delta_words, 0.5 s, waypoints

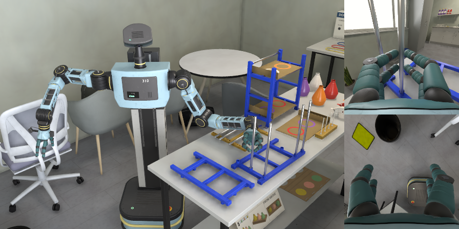R -774 1069 1637, -15 99 -7, 7 8 99, 112, tips 19 -66 131, 19 66 131, -19 66 131, -19 -66 131. L 350 913 1363, -17 1 -99, -99 1 17, 10, tips 19 12 131, 19 -14 131, -19 -13 131, -19 13 131. Base. Camera 1063, -2 47 88, 100 4 0

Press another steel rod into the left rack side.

R right 0t500500500i500500500m500500500r500500500 L up 1 away 4 open 11t500506500i500495500m500494500r500505500
